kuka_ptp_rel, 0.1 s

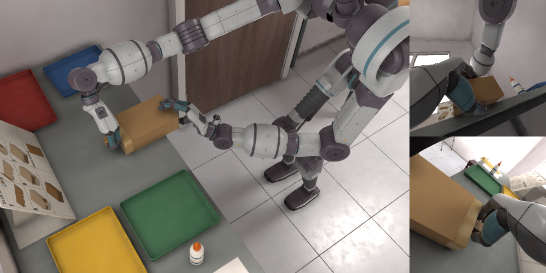R joints 90 19 -36 42 77 -90 -88, 917 -190 821, 7 0 -100, -11 99 -1, 27, tips 22 34 153, 30 81 154, 6 81 155. L joints 31 0 -34 90 -2 27 5, 675 -212 816, 80 -59 -14, -12 8 -99, 67, tips 21 -16 153, 30 -103 155, 5 -104 155. Torso joints 424. Base. Camera 1064 711 2030, -31 -50 -81, -87 49 3

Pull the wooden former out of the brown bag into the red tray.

R: PTP_REL {A1 0.19, A2 -0.20, A3 -0.04, A4 -0.43, A5 -0.05, A6 0.06, A7 -0.15}
R: GRIP(11.8)
L: PTP_REL {A1 -0.86, A2 0.06, A3 -0.14, A4 0.84, A5 -0.16, A6 -0.10, A7 -0.31}
L: GRIP(52.3)
